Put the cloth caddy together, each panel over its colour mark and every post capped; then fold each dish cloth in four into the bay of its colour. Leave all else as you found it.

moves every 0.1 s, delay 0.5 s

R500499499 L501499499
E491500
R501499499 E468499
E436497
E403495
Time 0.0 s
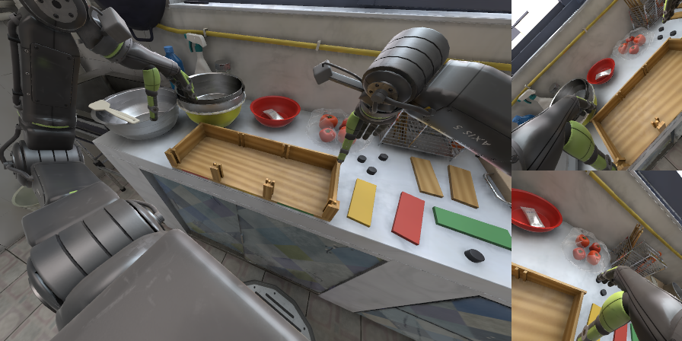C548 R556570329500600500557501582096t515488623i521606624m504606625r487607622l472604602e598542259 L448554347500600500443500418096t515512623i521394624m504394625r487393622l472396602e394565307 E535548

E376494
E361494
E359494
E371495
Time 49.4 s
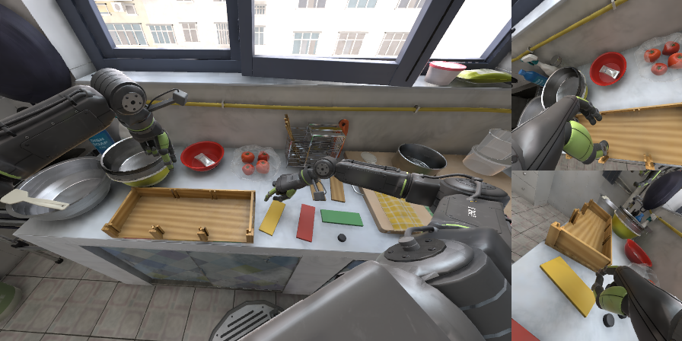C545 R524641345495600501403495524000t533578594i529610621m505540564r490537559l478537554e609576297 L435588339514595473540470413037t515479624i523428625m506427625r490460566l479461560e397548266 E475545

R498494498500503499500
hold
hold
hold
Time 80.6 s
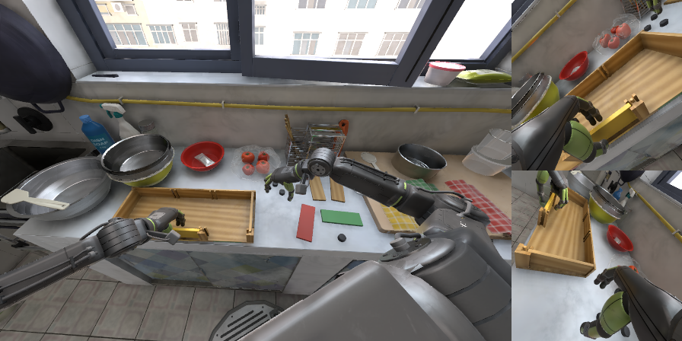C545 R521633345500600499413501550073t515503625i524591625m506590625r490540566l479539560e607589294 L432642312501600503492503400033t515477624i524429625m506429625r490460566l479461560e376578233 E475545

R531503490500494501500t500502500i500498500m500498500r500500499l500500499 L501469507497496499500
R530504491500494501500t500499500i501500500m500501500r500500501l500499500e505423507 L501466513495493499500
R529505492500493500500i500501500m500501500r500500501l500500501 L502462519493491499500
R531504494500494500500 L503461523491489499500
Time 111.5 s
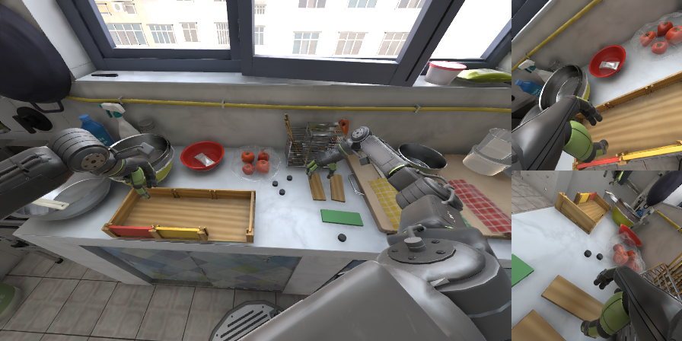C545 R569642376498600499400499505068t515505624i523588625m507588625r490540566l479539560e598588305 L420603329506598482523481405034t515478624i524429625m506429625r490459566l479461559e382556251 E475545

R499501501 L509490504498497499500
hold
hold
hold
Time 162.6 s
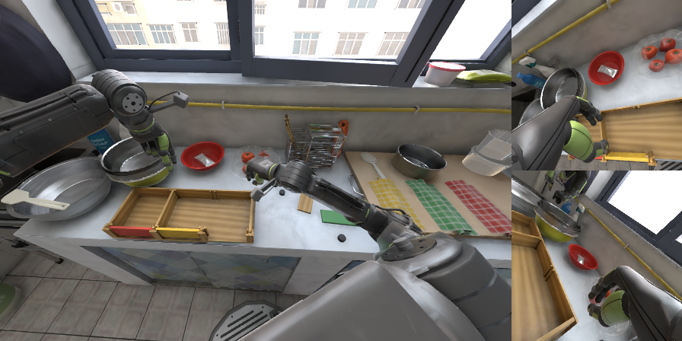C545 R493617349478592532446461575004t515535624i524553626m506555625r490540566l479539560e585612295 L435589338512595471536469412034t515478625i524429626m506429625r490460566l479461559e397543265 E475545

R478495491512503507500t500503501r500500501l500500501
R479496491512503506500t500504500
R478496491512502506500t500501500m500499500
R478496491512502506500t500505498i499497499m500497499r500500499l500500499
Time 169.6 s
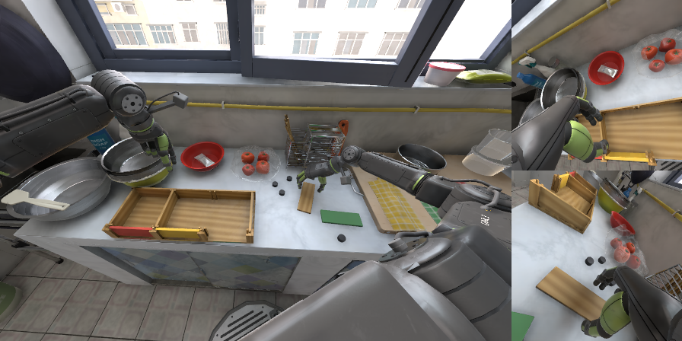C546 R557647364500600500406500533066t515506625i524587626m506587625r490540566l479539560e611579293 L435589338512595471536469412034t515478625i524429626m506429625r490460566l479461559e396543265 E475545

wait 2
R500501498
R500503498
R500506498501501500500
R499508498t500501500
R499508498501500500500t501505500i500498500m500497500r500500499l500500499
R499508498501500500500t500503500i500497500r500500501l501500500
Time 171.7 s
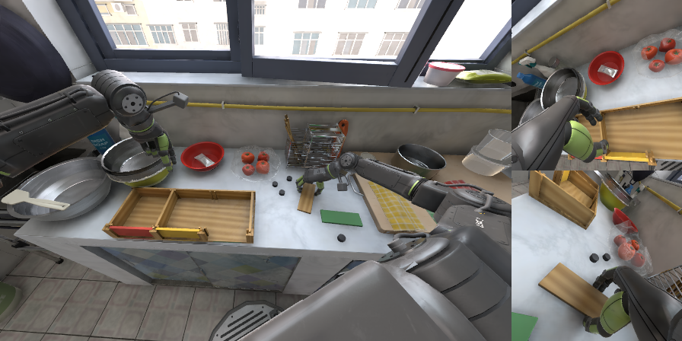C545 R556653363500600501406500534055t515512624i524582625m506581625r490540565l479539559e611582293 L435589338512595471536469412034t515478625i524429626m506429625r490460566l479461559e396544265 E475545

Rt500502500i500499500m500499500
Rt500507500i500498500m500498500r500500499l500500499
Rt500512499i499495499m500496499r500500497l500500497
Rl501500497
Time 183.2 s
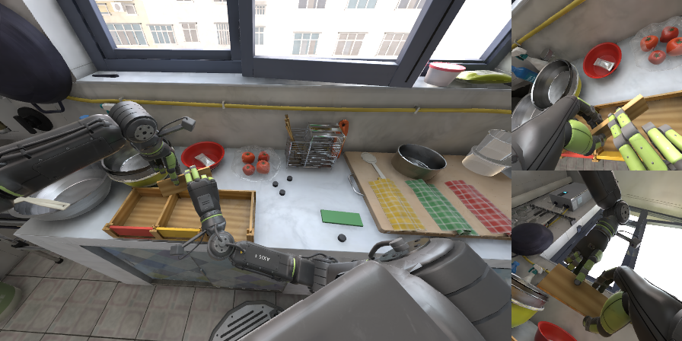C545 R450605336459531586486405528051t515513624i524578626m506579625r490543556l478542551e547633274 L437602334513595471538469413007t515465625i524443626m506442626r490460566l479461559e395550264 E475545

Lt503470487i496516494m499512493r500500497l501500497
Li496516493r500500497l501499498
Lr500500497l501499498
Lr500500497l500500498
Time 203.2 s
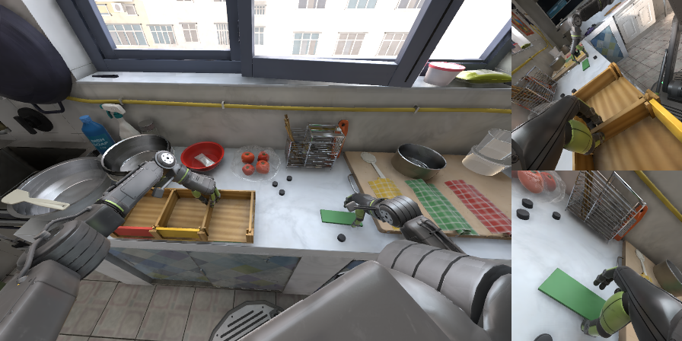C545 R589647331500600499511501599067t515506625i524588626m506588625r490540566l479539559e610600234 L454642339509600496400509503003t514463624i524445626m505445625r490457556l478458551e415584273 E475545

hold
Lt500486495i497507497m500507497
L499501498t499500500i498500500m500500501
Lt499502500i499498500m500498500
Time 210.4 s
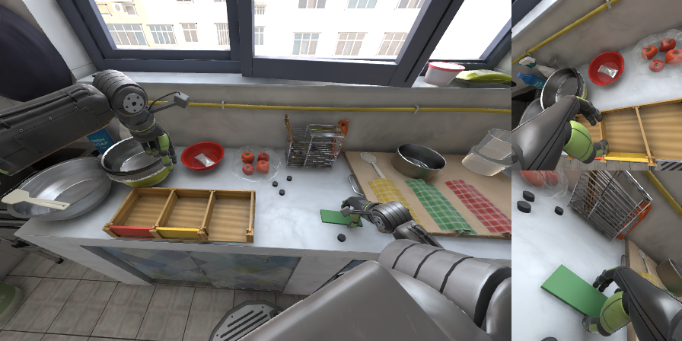C545 R588653332501600501511499599055t515512625i524582625m506582625r490540565l479539559e609603234 L435589338512595472536469412033t515478624i524429625m506429625r490460566l478461560e397542266 E475545

Rt500505500
Ri500495500m500495500
Rt500501500i500499500m501500500
Rt500506500i500498500m500498500r500500499l500500499
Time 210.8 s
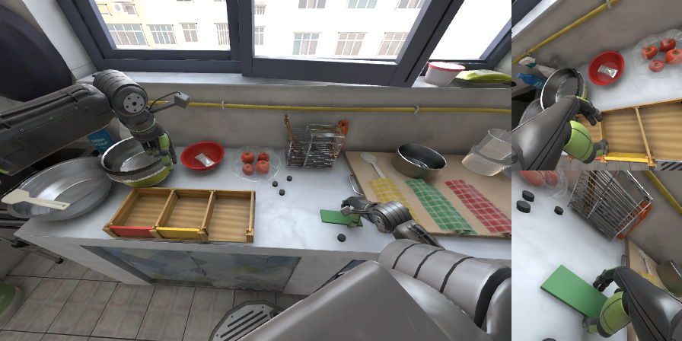C545 R588653332501600501511499599057t515511624i524583625m506583625r490540566l479539559e609603234 L435589338512595472536469412033t515478624i524429625m506429625r490460566l478461560e397542266 E475545

Rt500510499i500496500m500496499r500500497l501500497
Rt500511499
Rt500512499i500495499m500495499r500500497l501501497
Rr500500497l500500498
Rl500500498
Rt501512499r500500497l500500498
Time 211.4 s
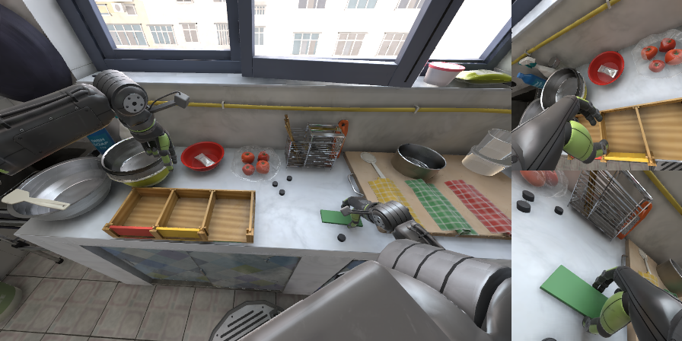C545 R588653332501600501511499599053t515512624i524579625m506579625r490540565l479539559e609603234 L435589338512595472536469412033t515478624i524429625m506429625r490460566l478461560e397542266 E475545

Rl500501498
Rr500501497l500501498
hold
Rl500501498
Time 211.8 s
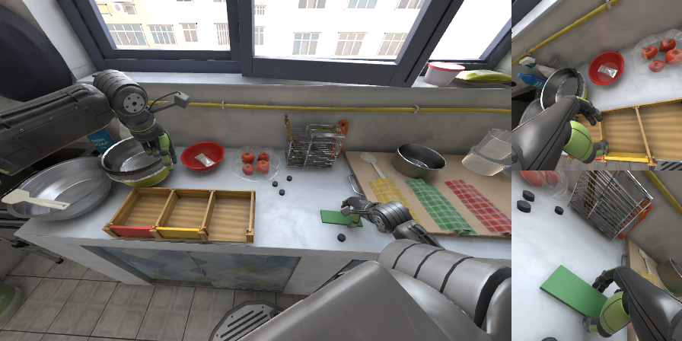C545 R588653332501600500511499599051t515512624i524578625m506579625r490540560l479540554e609603234 L435589338512595472536469412033t515478624i524429625m506429625r490460566l478461560e397542266 E475545

Rr499501499
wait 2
R500500499r500501499
R500498499
R500495499
R499492498
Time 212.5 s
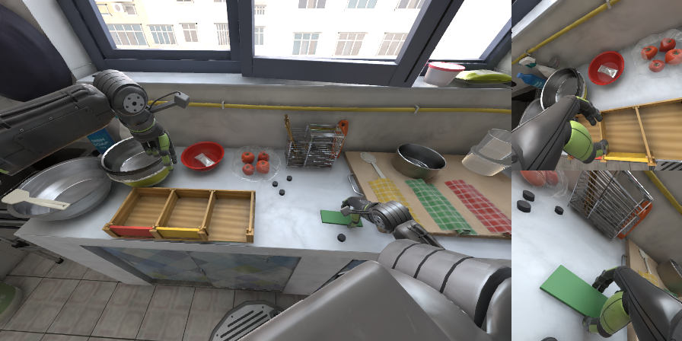C545 R588653332501600500511500599051t515513624i524578625m506579625r490542557l478541551e609603234 L435589338512595472536469412033t515478624i524429625m506429625r490460566l478461560e397542266 E475545

R499490498
R499490498
R499491499
R500494500
hold
R500498499
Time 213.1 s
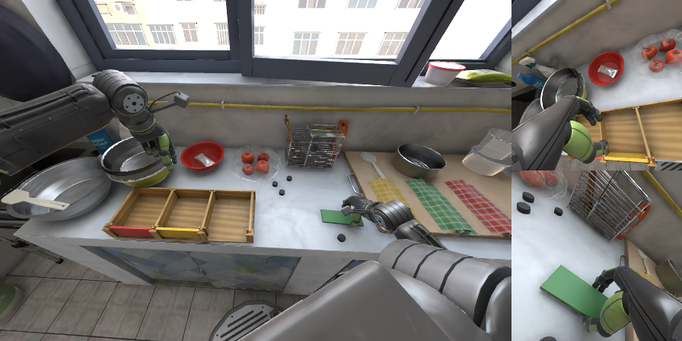C545 R588651331502600501511499599051t515513624i524579625m506579625r490542556l478541551e609602234 L435589338512595471536469412033t515478624i524429625m506429625r490460566l478461560e397542265 E475545

hold
hold
R498497499
R497495500
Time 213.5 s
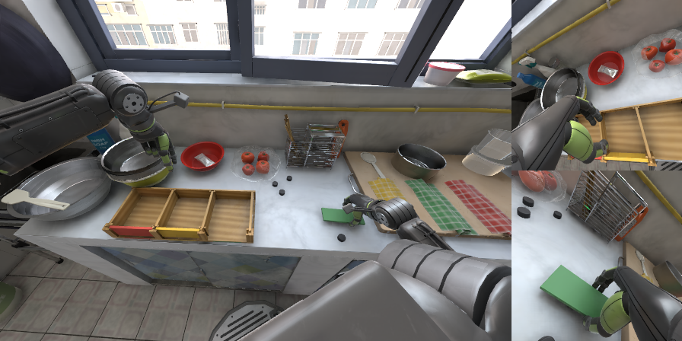C545 R588648331502600501511499599051t515513624i524579625m506579625r490542556l478541551e609601234 L435589338512595471536469412033t515478624i524429625m506429625r490460566l478461560e397542265 E475545

R494492502500499500500
R491489503500498500500
R488487504500496501500
R485486505499495501500
R481484506499494501500
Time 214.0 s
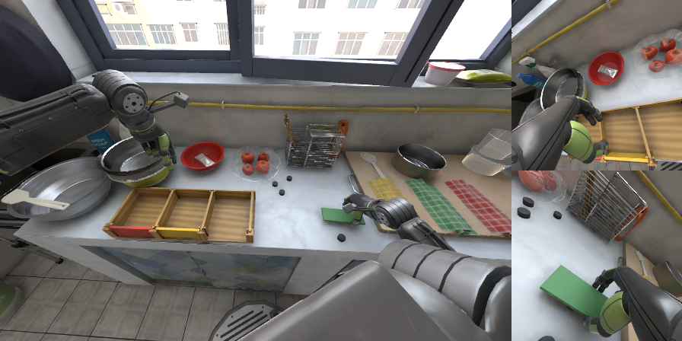C545 R588647332502600501511499599051t515513624i524579625m506579625r490542556l478541551e609601234 L435589338512595472536469412033t515478624i524429625m506429625r490460566l478461560e397542265 E475545

R477483506500493501500
R473483506500492501500e508493522
R470483507500491500500
R468485507500490500500
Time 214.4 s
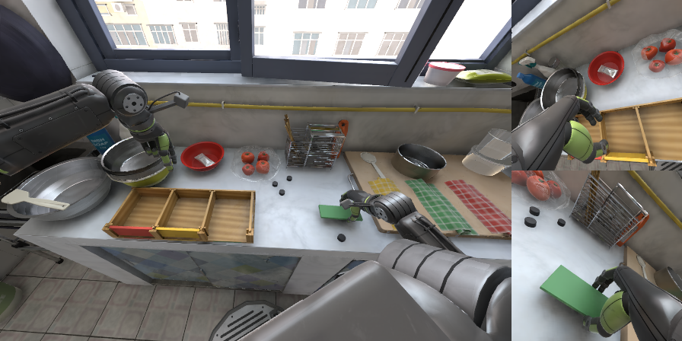C545 R583643334501600500506500600051t515513624i524579625m506579625r490542556l478541551e611600239 L435589338512595472536469412033t515478624i524429625m506429625r490460566l478461560e397542265 E475545

R466487508500489501500
R465488508500489500500
R466488507500489500500
R466488506501489501500
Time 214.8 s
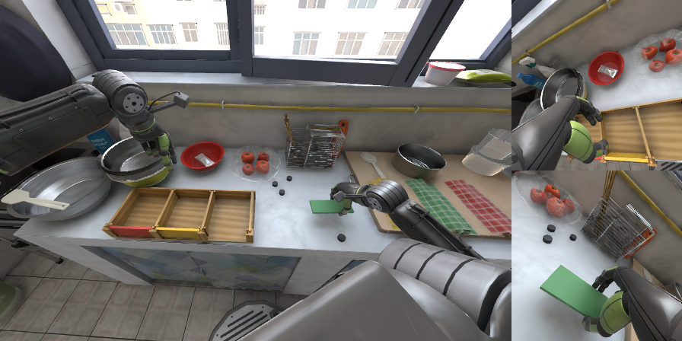C545 R570636337500600500492500600051t515513624i524579625m506579625r490542556l478541551e614598248 L435589338512595471536469412033t515478624i524429625m506429625r490460566l478461560e397542265 E475545

R465489506502490501500
R464489506502491501500
R464489505502492502500
R465489504503492502500
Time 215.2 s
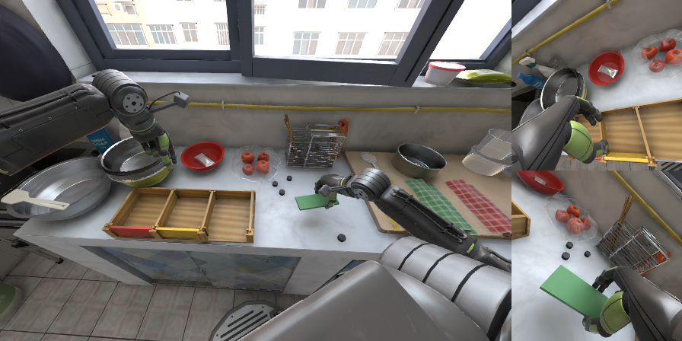C545 R557632340500600499478501598051t515513624i524579625m506579625r490542556l478541551e616595262 L435589338512595471536469412033t515478624i524429625m506429625r490460566l478461560e397542265 E475545

R466490503504493502500
R465490503504493503500
R465491503504493503500
R465490503504494502500
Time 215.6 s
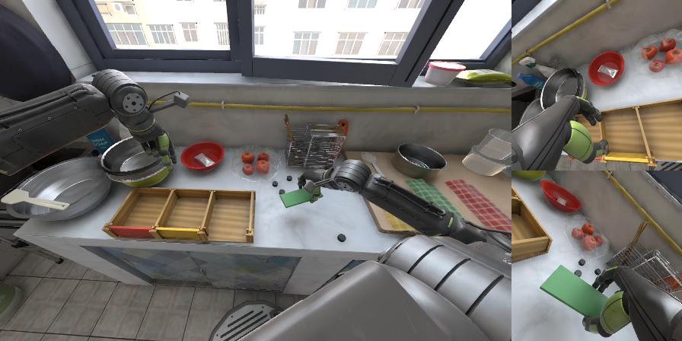C545 R542627343499600502465498594051t515513624i524579625m506579625r490542556l478541551e614591277 L435589338512595471536469412033t515478624i524429625m506429625r490460566l478461560e397542265 E475545

R466489503505494502500
R466489503505495503500t502512499i499495500r500501499
R467490502506496504500
R468490501507497505500
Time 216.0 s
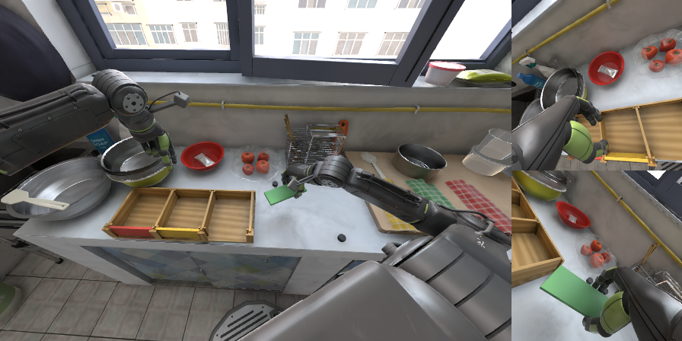C545 R527624345496600507455492589051t515513624i524579625m506579625r490542556l478541551e608594287 L435589338512595472536469412033t515478624i524429625m506429625r490460566l478461560e397542265 E475545

R469490500508497505500
R470490500509498505500
R472491500510499506500
R473492499511501507500
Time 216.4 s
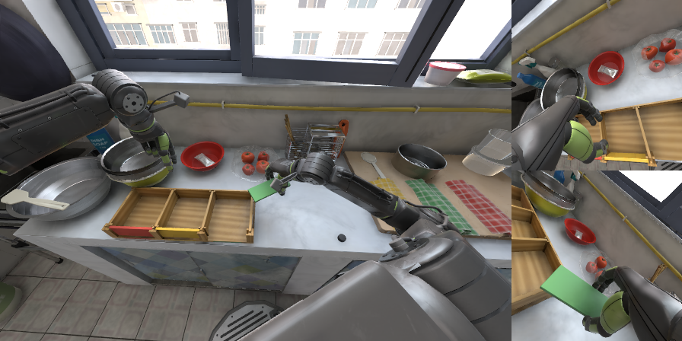C545 R511619347490598515449482584051t517513624i524579625m506579625r490543556l478541551e597602294 L435589338512595471536469412033t515478624i524429625m506429625r490460566l478461560e397542265 E475545

R474493498512501507500
R474493496512501507500t500511499m500495499
R474493495512502507500
R474494495512502507500
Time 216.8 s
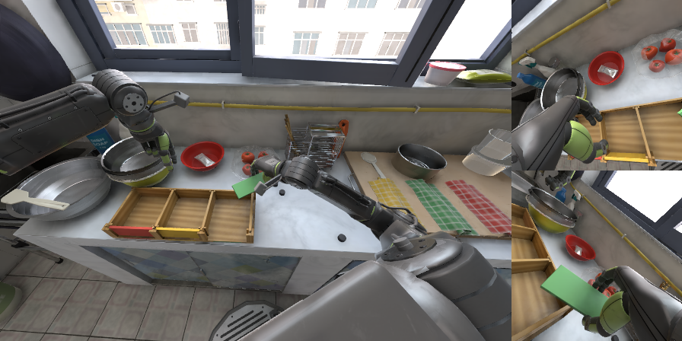C545 R500616348483595526448469580051t517513624i524579625m506579625r490543556l478541551e588609296 L436589338512595471536469412033t515478624i524429625m506429625r490460566l478461560e397542265 E475545

R474495494512502507500
R475495493512502507500
R475495492512502507500
R476496492512502506500
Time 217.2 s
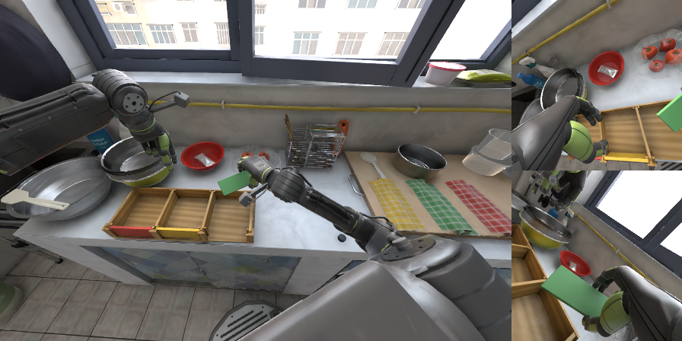C545 R487613348473586544455448573051t516513624i524579625m506579625r490543556l478541551e578618292 L436589338512595471536469412033t515478624i524429625m506429625r490460566l478461560e397542265 E475545

R477497491512503506500e479513481
R477497490513503507500
R477497490513502507500t499511499
R477497490512502506500
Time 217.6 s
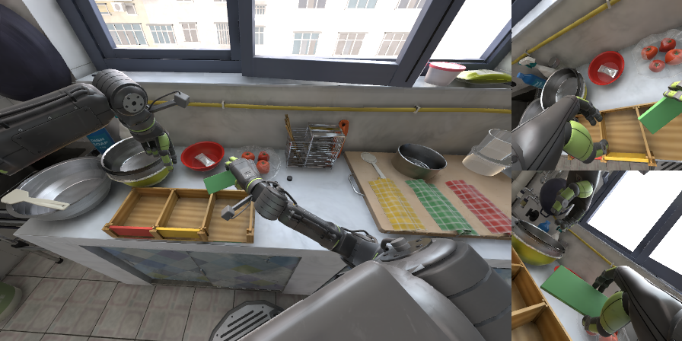C545 R477611346467575557463434565051t516513624i524579625m507579625r490543556l478541551e568626285 L436589338512595471536469412033t515478624i524429625m506429625r490460566l478461560e397542265 E475545

R477496490512502506500
R477496490512502506500e482504493
R478496490511501506500e487500506
R481495492510501505500e490497513
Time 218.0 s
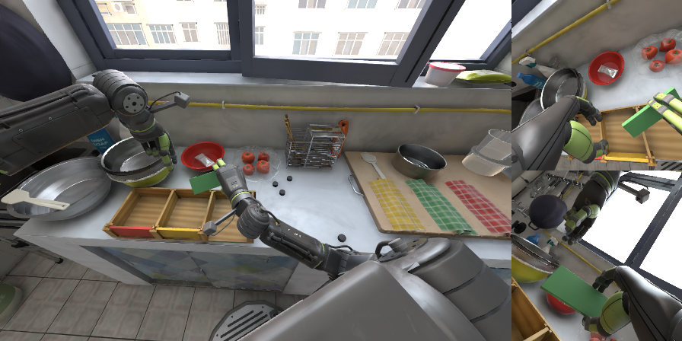C545 R467610343463560571472420553051t516513624i524579625m507579625r490543556l478541551e559631276 L436589338512595472536469412033t515478624i524429625m506429625r490460566l478461560e397542265 E475545

R484495493508501504500e491496514
R487495494507500503500e491497510
R490495495505500502500e492499504
R494496496503500502500
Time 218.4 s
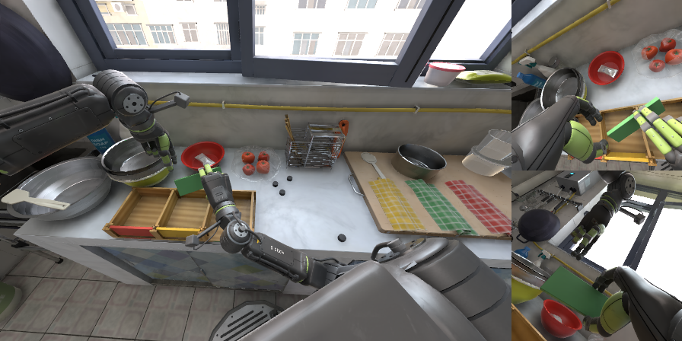C545 R456608339461544581481410539051t515513624i524579625m507579625r490543556l478541551e551633273 L436589338512595472536469412033t515478624i524429625m506429625r490460566l478461560e397542265 E475545

R497497497502500501500
R499498498 L501499499
hold
hold
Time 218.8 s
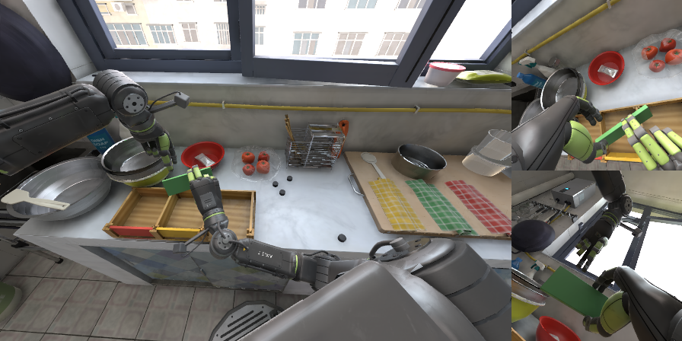C545 R450606337460533585485406530051t515513624i524579625m507579625r490543556l478541551e547632276 L436589338512595472536469412033t515478624i524429625m506429625r490460566l478461560e397542265 E475545

hold
hold
R502499500
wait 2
R501499499
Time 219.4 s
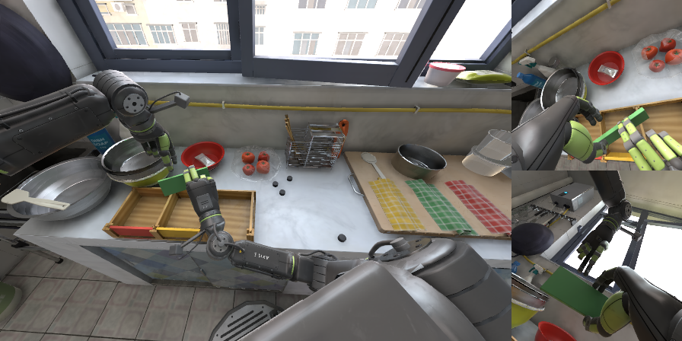C545 R449605336459532586486405528051t515513624i524579625m507579625r490543556l478541551e546632276 L436589338512595472536469412033t515478624i524429625m506429625r490460566l478461560e397542265 E475545

Rt502511499m499495499
hold
L501501499
L501504498
L501508497501499500500
L501510496
L501513494501499500500t500496500i500502500m500502500r500500499l500500499
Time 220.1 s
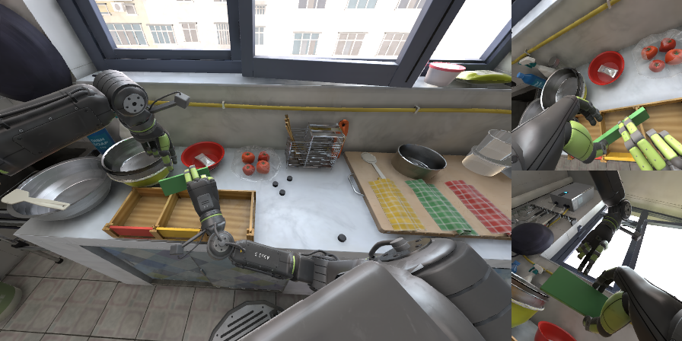C545 R450605337459532586486405528051t516513624i524579625m506579625r490543556l478541551e547632276 L436589338512595472536469412033t515478624i524429625m506429625r490460566l478461560e397542265 E475545

L502514493501499499500t500501500i500499500m500499500r499500500l501500500
Rt500511499 L502513494t500494499i499503499m500503499r500500499l500500499e496503497
L502511496t500501500i500499500m500499500r500500501l501500500e499502500
L502509497t500495500i500503500m500503500r500500499
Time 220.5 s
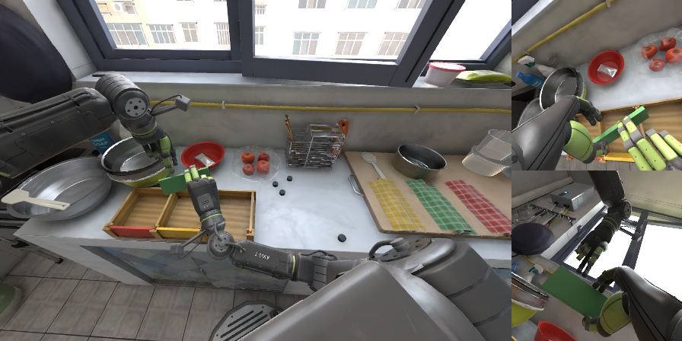C545 R450605337459532586486405528051t516513624i523579625m506579625r490543556l478541551e547632276 L436592337512595472537470412033t515478624i524429625m506429625r490460566l478461560e396544265 E475545

L502508497t501488497i500506499m500506498r500500497l500499498
L502506497t502481495i499510498m500510497l500500497
L502504498t500505501i500498501m500498501r500500501l500500501
L501501499t499512503l500500502
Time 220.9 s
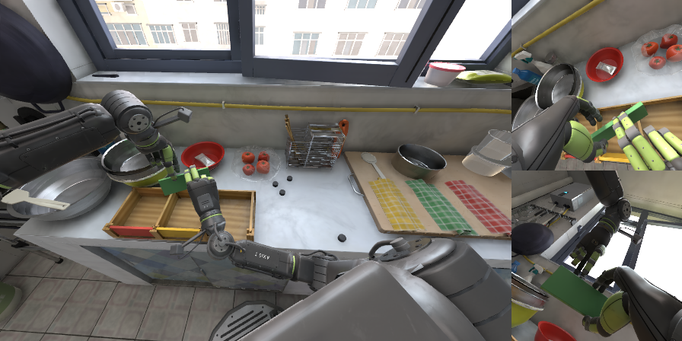C545 R450605337459532586486405528051t516513624i523579625m506579625r490543556l478541551e547632276 L436598335513595473538470412029t515474624i523431625m506430625r490460566l479461559e395546264 E475545

Lm500494502l500500502
hold
hold
hold
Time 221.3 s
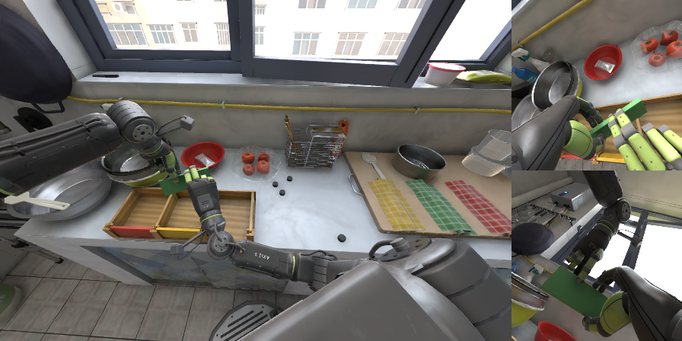C545 R450606337459532586486405528051t516513624i523579625m506579625r490543556l478541551e547632276 L437602334514595473538470412008t516461621i523438624m506437623r490460563l479461557e394548263 E475545

hold
Rt499511499 L502498499
hold
hold
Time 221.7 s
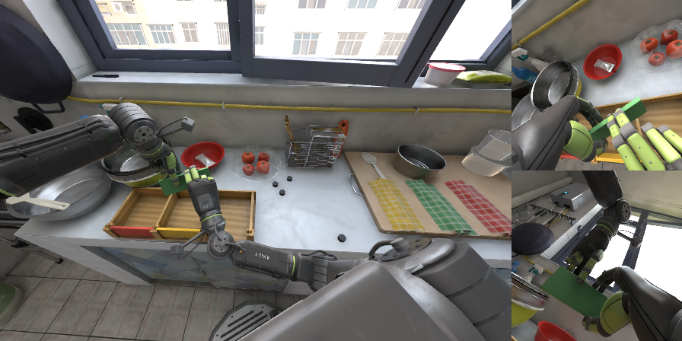C545 R450606337459532586486405528051t516513624i523579625m506579625r490543556l478541551e547632276 L437602335514595473538470412029t515475624i524431626m506431625r490460566l479461559e394548263 E475545

hold
Lt500495500i500506500m500505500
hold
Lt500495500i500506500m500505500
Lt500496500i500506500m500505500
Lt500496500i500506500m500505500
Lt500496500i500506500m500505500
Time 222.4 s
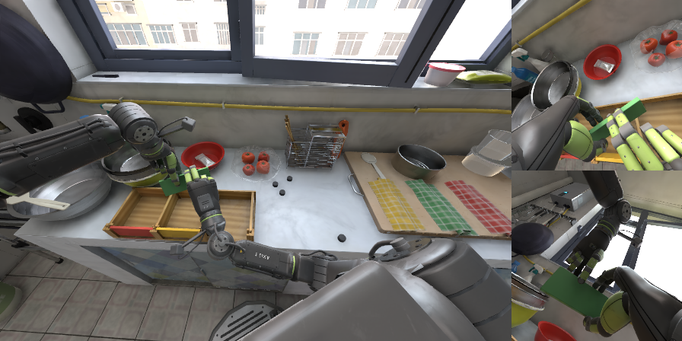C545 R450606337459532586486405528051t514513624i523579625m506579625r490543556l478541551e547632276 L437602335514595473538470412029t515475624i524431626m506431625r490460566l479461559e394548264 E475545

Lt500496500i500507499m500505500
Rt502511499 Lt500496500i500501499m500505500
Lt500498500m500505500
Lt500501500m500505500
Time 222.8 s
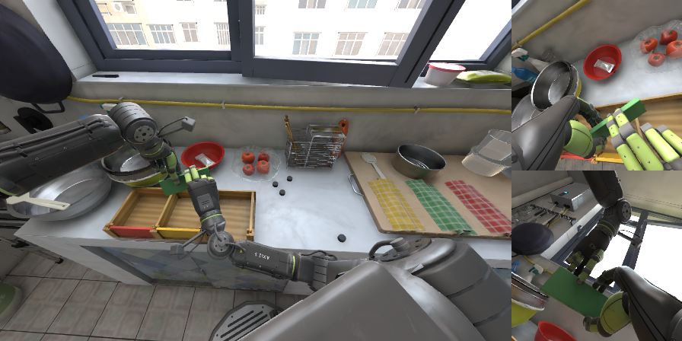C545 R450606337459532586486405528051t514513624i523579625m506579625r490543556l478541551e547632276 L437602335514595473538470412015t515469624i524440626m506438625r490460566l479461559e394548264 E475545

Lt500494498i499505499m500502498
Lt501482494i498509498m499506496r500499498l500500498
Lt503472489i497513496m499510494r500500497l501500497
Lt503472488i497514494m499512493r500500497
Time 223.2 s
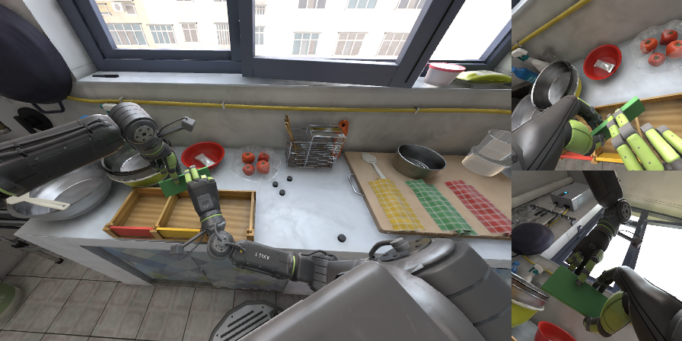C545 R450605337459532586486405528051t514513624i523579625m506579625r490543556l478541551e547632276 L437602335514595473538470412007t515465625i524443626m506444626r490460566l479461559e394548264 E475545

Li497515493m499513493r500500497l501499497
Lr500500497
Lr500500497l500500498
Rt500506500i500497500m500497500 Li498515494r500500497l500500498
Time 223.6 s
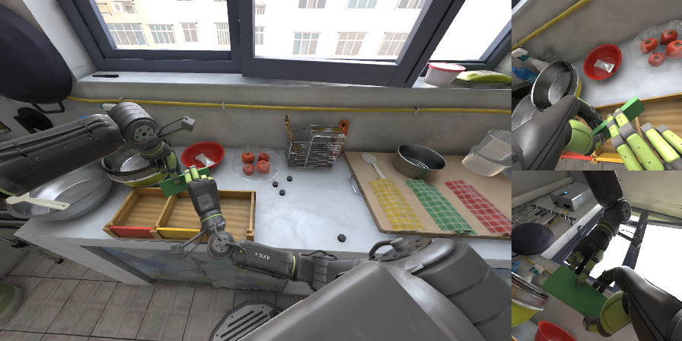C545 R450606337459532586486405528051t515513624i523579625m506579625r490543556l478541551e547632276 L437602335514595473538470412004t515464624i523444626m506445625r490460565l478461558e394548264 E475545

Rt499500500i499500500m500499500
Rt500498500i500502500m500502500 Lr500499497l500499498
Rt500496500i500504500m500505500
Rt500491500i500511500m500512500r500499502l500499502
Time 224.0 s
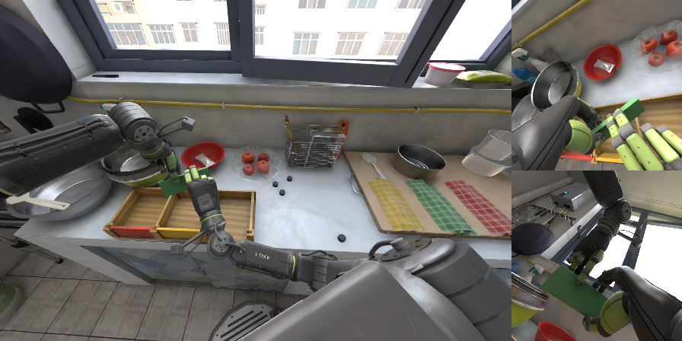C545 R450606337459532586486405528051t515513624i523579625m506579625r490543556l478541551e547632276 L437602335514595473538470412003t515463624i522444625m504446625r490460561l479460555e394548264 E475545

Rt500485499i500514500m500514500r500497503l501497503 Lr499499499l500499499
Rt500490500r500498506l501498505
Rt500496500r500499504
Lr500498499
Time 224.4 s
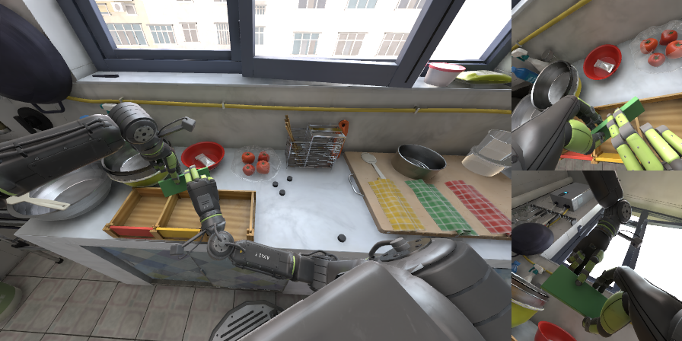C545 R450605337459532586486405528055t515511624i523580625m506580625r490543556l478541551e547632276 L437602335514595473538470412003t515463624i524444626m504446625r490459558l479460552e394548264 E475545

Rr500500502l500500502
Rr500500502
Rr500500502l500500502
Rr500500502
